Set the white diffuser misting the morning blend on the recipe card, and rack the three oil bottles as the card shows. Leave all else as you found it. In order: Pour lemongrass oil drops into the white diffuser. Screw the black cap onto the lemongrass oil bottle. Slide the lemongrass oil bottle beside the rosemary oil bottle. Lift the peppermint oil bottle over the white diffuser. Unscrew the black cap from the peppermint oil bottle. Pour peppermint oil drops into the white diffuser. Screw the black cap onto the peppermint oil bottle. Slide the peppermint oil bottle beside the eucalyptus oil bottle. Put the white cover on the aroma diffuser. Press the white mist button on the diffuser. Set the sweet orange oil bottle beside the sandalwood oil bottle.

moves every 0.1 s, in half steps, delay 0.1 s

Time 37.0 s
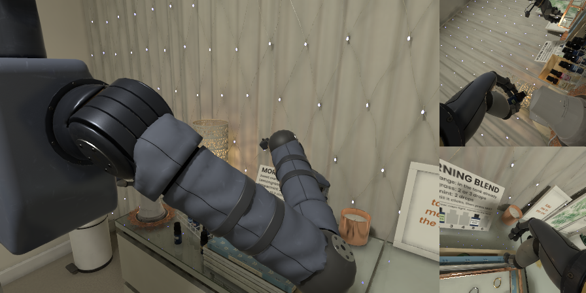C517 R560596420500600501592500539036t515521624i524572625m506573625r490541566l479539559e533569332 L427601480560549563431572510019t515470624i523436625m506436625r490458556l478458551e325538466

R594554489498534498500
R591558494498534498500 L500500500502500500500
R582560497500530500500
R567556500500524498500
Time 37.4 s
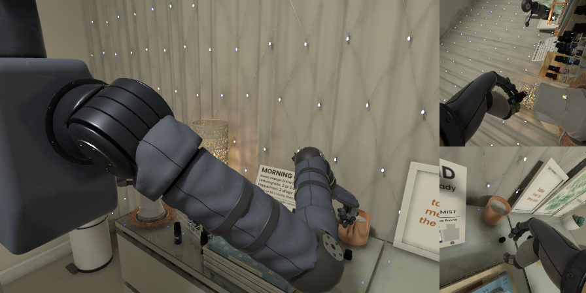C517 R581609418499600500599501514036t515521624i524572625m506573625r490541566l479539559e532572337 L427600479558544568428567518019t515470624i523436625m506436625r490458556l478458551e325538466

R551552501500518498500
R530540503500512498500
R516524503500506498500
R506510503
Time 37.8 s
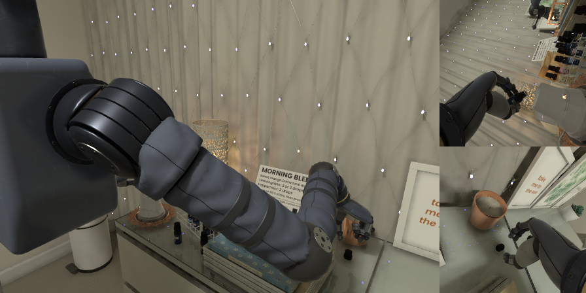C517 R591619418499600500600501502036t515521624i524572625m506573625r490541566l479539559e530573344 L427600479558544568428567518019t515470624i523436625m506436625r490458556l478458551e325538466

hold
R498500500
hold
hold
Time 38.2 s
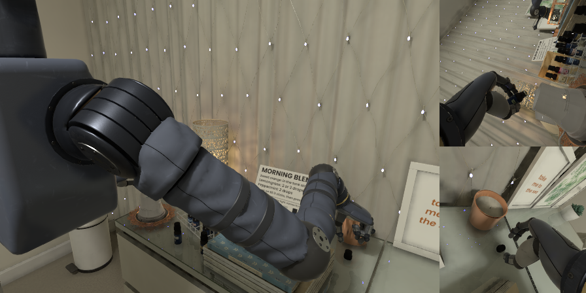C517 R591620418500600500600500502036t515521624i524572625m506573625r490541566l479539559e530573344 L427600479558544568428567518019t515470624i523436625m506436625r490458556l478458551e325538466

hold
hold
hold
hold
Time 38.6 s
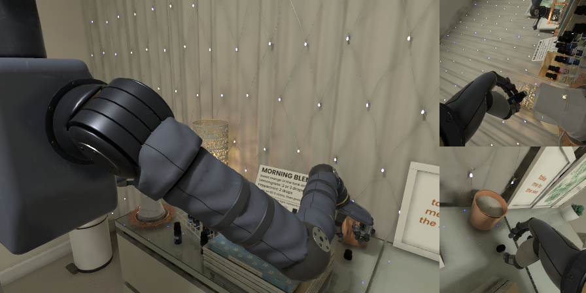C517 R591620418500600500600500502036t515521624i524572625m506573625r490541566l479539559e530573344 L427600479558544568428567518019t515470624i523436625m506436625r490458556l478458551e325538466

hold
hold
hold
hold
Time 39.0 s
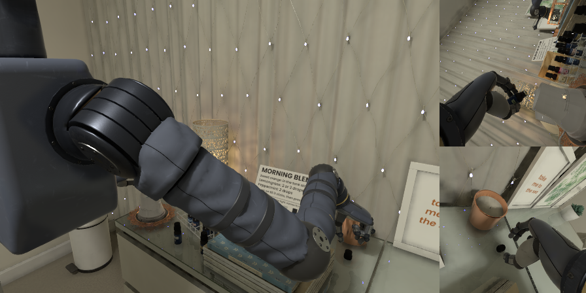C517 R591620418500600500600500502036t515521624i524572625m506573625r490541566l479539559e530573344 L427600479558544568428567518019t515470624i523436625m506436625r490458556l478458551e325538466

hold
hold
hold
hold
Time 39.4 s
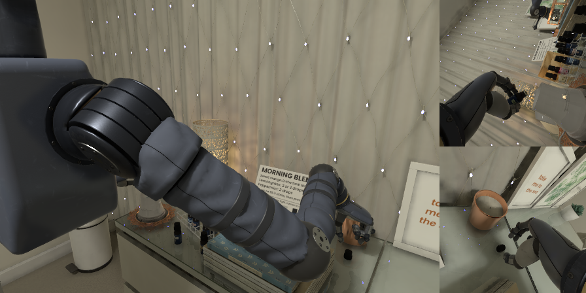C517 R591620418500600500600500502036t515521624i524572625m506573625r490541566l479539559e530573344 L427600479558544568428567518019t515470624i523436625m506436625r490458556l478458551e325538466

hold
hold
Lt504474490i499513496m499513494r500499500
Lt504469487i498515495m499516492
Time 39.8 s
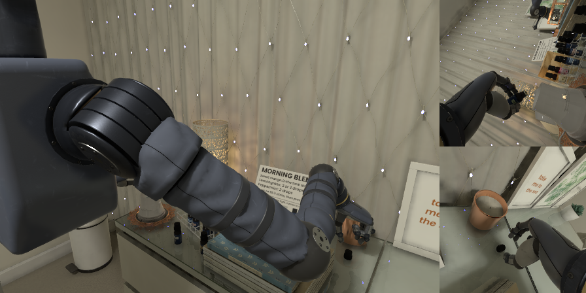C517 R591620418500600500600500502036t515521624i524572625m506573625r490541566l479539559e530573344 L427600479558544568428567518019t515470624i523436625m506436625r490458556l478458551e325538466

Lt504468486i498516494m499517492
hold
hold
L500500500496500497500
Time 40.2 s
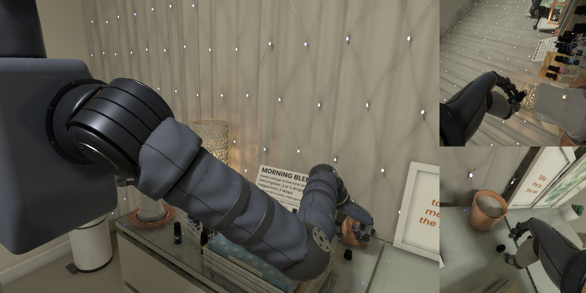C517 R591620418500600500600500502036t515521624i524572625m506573625r490541566l479539559e530573344 L427600479558544568428567518018t516469624i524436625m506437625r490457556l478458551e325538466

L497504506474500487500
L494510513449500477500
L493510515434500470500e500494502
L494506513431500465500e502496502
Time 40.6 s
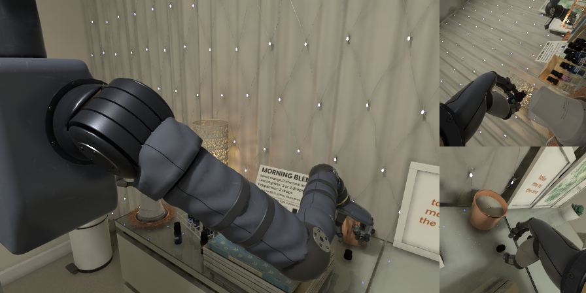C517 R591620418500600500600500502036t515521624i524572625m506573625r490541566l479539559e530573344 L426602480564553555437578499018t516469624i524436625m506437625r490457556l478458551e325538466

L496502509437500468500e500498500
L502498500444500474500e504498503
L532480481440500471500
L564460461431500467500
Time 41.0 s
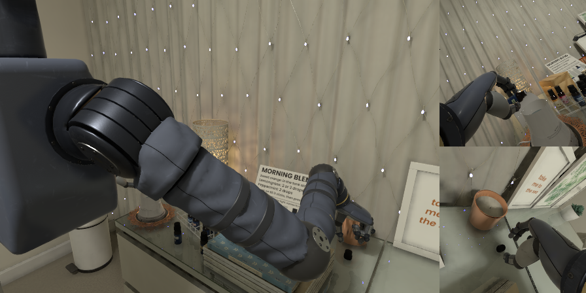C517 R591620418500600500600500502036t515521624i524572625m506573625r490541566l479539559e530573344 L427602480577557529456580460018t516469624i524436625m506437625r490457556l478458551e325537466

L578462449423500464500
L581474444418500461500
L584488440413498462500
L583498436413498464500e578556520
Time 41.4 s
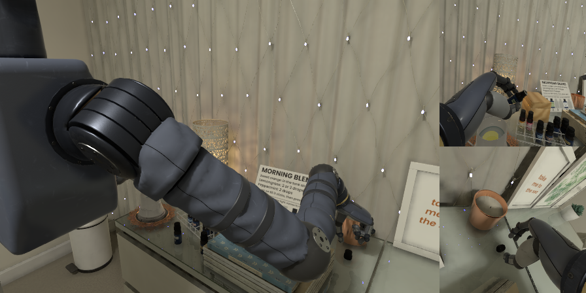C517 R591620418500600500600500502036t515521624i524572625m506573625r490541566l479539559e530573344 L445594468591540499476552418018t516469624i524436625m506437625r490457556l478458551e333543470

L577502437419498467500
L567502443426498472500
L546502458445498480500
L527500474466500488500
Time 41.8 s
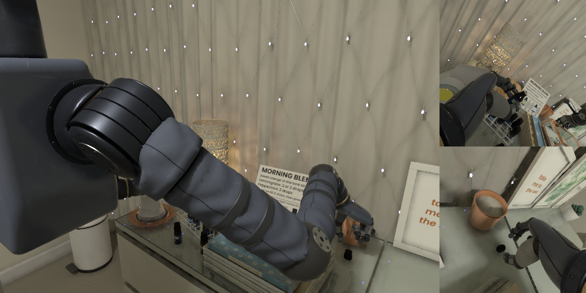C517 R591620418500600500600500502036t515521624i524572625m506573625r490541566l479539559e530573344 L462594454598512484484502401018t516469624i524436625m506437625r490457556l478458551e349555472

L510500490485500493500
L503498496496500497500
hold
hold
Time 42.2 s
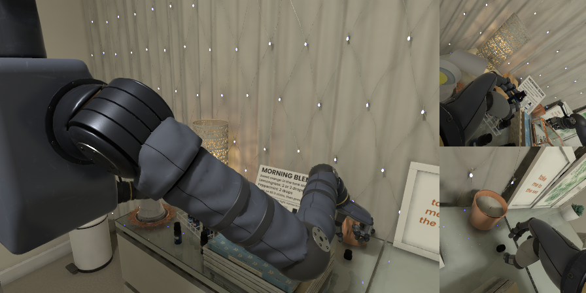C517 R591620418500600500600500502036t515521624i524572625m506573625r490541566l479539559e530573344 L464593452598506483484492402018t516469624i524436625m506437625r490457556l478458551e352559472

R500510500
R500520502
R499532504
R499538504
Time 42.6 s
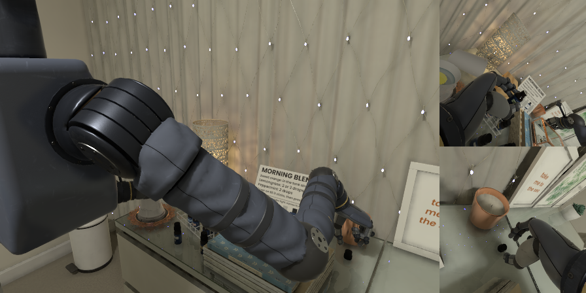C517 R591622418500600500600500502036t515521624i524572625m506573625r490541566l479539559e529574345 L464593452598506483484492402018t516469624i524436625m506437625r490457556l478458551e352559472

R498540502
R498536500t500503501i500497501m500495500
R500526500t500504501i500496501
R500514500t500505500i500495500m500495500
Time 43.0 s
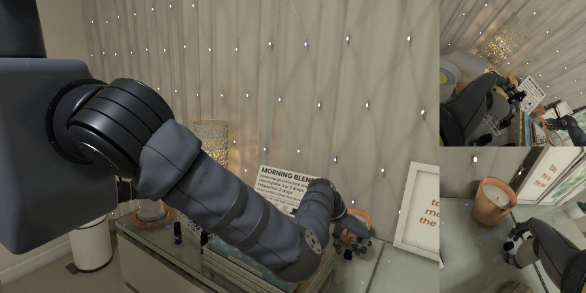C517 R591631418500600500600500502033t516522625i524571626m506570626r490541566l479539559e527576346 L464593452598506483484492402018t516469624i524436625m506437625r490457556l478458551e352559472

R500504502t499506500i500493500m500494500 Lt502469487i498517494m500516493
Rt499506500i500493500m500495500
R500500500i500494500m500494500
Rt500505500i500493500m500494500 L500500500
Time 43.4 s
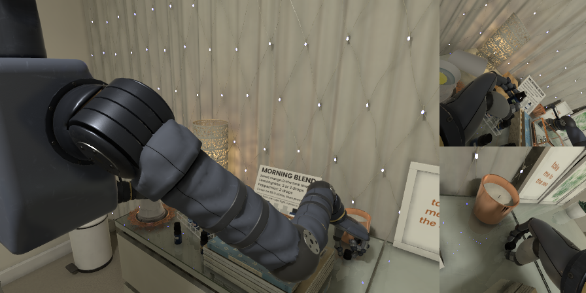C517 R591632419500600500600500502019t515529625i524563626m506564626r490541566l479539559e527576347 L464593452598506483484492402018t515469624i525437625m507436625r490457556l478458551e352559472

Rt500501500i500493500m500494500
Rt500503499i500497499m500498499
Rt501510497i499497498m500496498 Lt504469487i496515495m498517492
Rt502518494i499495497m499494496r500500497l500500497
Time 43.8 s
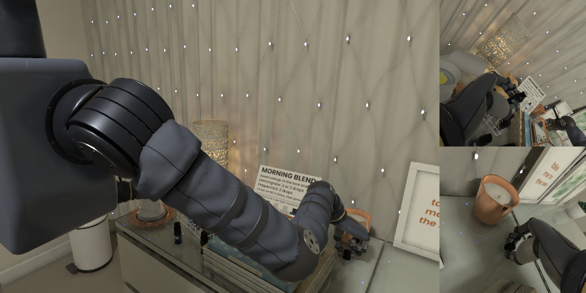C517 R591632419500600500600500502016t515528625i524558626m507560626r490541566l479539559e527576347 L464593452598506483484492402018t514469624i525437625m507436625r490457556l478458551e352559472

Rt502517495
Rt501515496i499494498r500500497l501500497
R500498500t501516496i498493498m500491497r500500497l501501498
R500492500t501517495i498492498m500490496l501501498 Lt505472489i498515495m499515493
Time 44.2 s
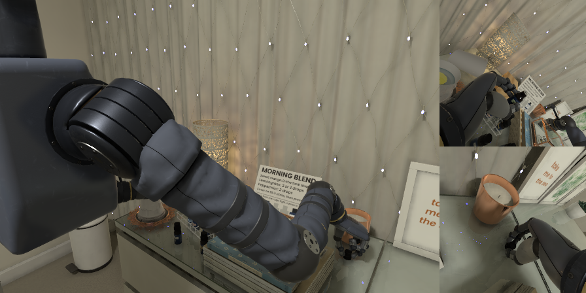C517 R591632419500600500600500502013t515532624i524558625m506561625r490540562l479539556e527576347 L464593452598506483484492402018t515469624i523436625m506436625r490457556l478458551e352559472

R498482500t501518494i498492497r500500497l500500498 L500500500502500498500
R492470501500496500500m500489495r500501497l500500498e510490488 L500500502505500497500t504474490i498514495m499514494
R483458505500490500500l500500498 L500502502507500495500
R468448508500480500500r500501497l500501498 L500502500507500495500t503475490
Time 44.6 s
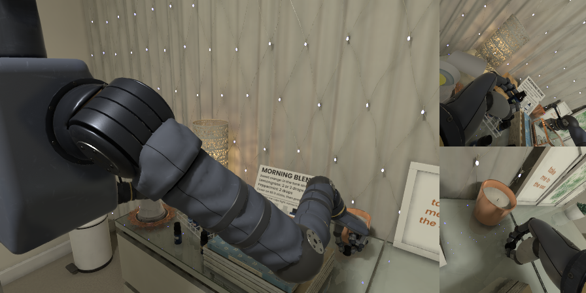C517 R590627419500600500600500504012t515532624i524558625m506561626r490541559l479540554e528575346 L464593452599505483484495401018t516470624i523436625m506437625r490457556l478458551e352559472

R449444511500470502500 L500502500507500497500t502475491i499513496m500513495
R432444516500460502500t501519493r500501498l500501499 L500500502507500497500
R419446522500452500500t502522492i498491497m499488494l500501499 L498500502505500497500
R412448525500448500500t502524491i498490496m499486494r500501499
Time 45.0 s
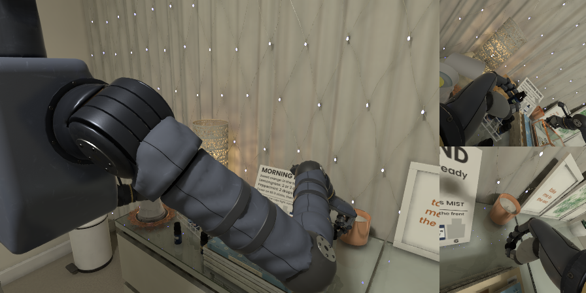C517 R578615422500600500596500529012t515532624i524558625m507561626r490542557l478541552e530574338 L464594453599503484484500401018t516470624i524437625m506437625r490457556l478458551e353560471

R411452522500446502500t502525490i498489496m499486493r500501499 L500500500m499512494
R408452524500444502500e514482476
R406454524500442502500e515480484 Li498512496
R406456526500442502500e511484494
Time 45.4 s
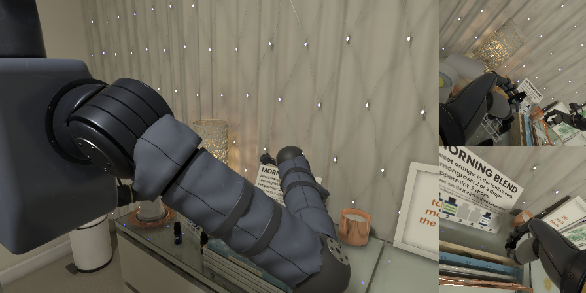C517 R558605427501600500576500565012t515533624i524557625m507561626r490543556l478542551e532571332 L464594452599503484484501401018t516470624i524437625m506437625r490457556l478458551e353561471

R406456526500444502500e509486504
R406456526500444502500
R406458526502442502500
R406460526502442502500
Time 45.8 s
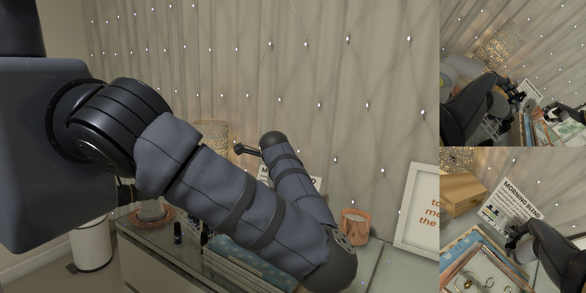C517 R537595433501600500542500591011t515533624i524557625m507561626r490543556l478542551e534568333 L464594453599503484484501401018t516470624i524437625m506437625r490457556l478458551e353560471

R406460526500442500500
R404460527500442500500
R404462527500442502500
R404464525500442502500
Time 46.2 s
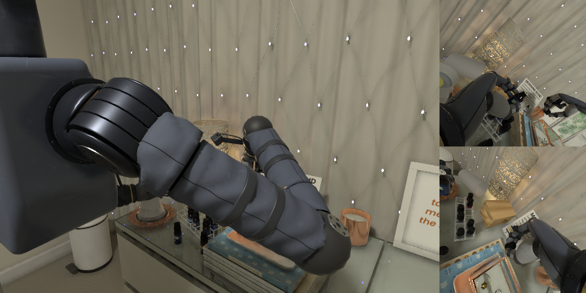C517 R516587438501600500499500600011t515533624i524557625m507561626r490543556l478542551e535567340 L464594453599503484484501401018t516470624i524437625m506437625r490457556l478458551e353560471

R404464525500442502500
R404466525500442502500
R404468525500442502500t502521493i498491497m499487494
R404470527502442502500t501517495i498493498m499488495
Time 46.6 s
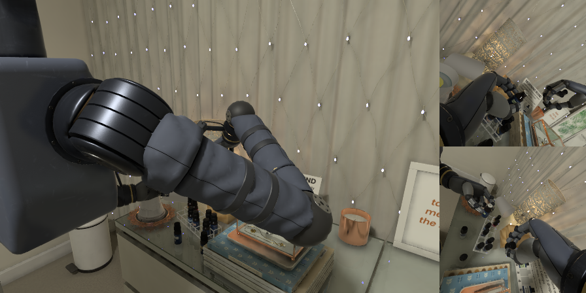C517 R495579444501600500456500590011t515533624i524557625m507561626r490543556l478542551e534565355 L464594452599503484484501401018t516470624i524437625m506437625r490457556l478458551e353560471

R404472527502442500500
R408480524500444500500t501520493i498492497m499488494
R417490520500450500500t501519493i499493497m499489495
R436500515500462502500t502521493i499492497m499488495
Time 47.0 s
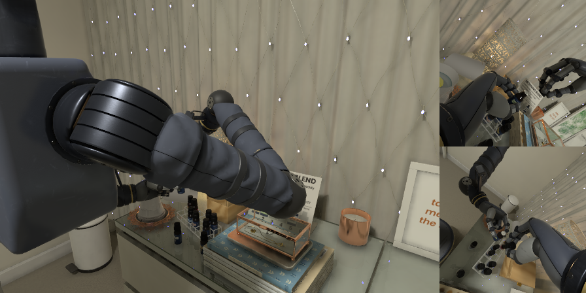C517 R474574449501600500422500563012t515532625i524557625m506561625r490543556l478542551e528563373 L464594453599503484484501401018t516470624i524437625m506437625r490457556l478458551e353560471

R457508511500474502500t502523492i498491497m500487494
R477512506500486500500t501521492i498493497m500488494
R491512503t501517494i498494498m500489495
R498508500
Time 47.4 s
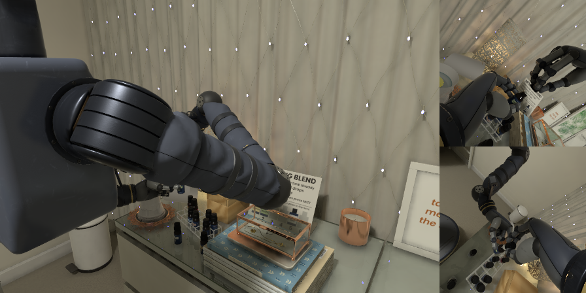C517 R466576452500600500413500549012t515532624i524557625m506561625r490543556l478542551e523562381 L464594453599503484484501401018t516470624i524437625m506437625r490457556l478458551e353560471

hold
hold
hold
R500502500
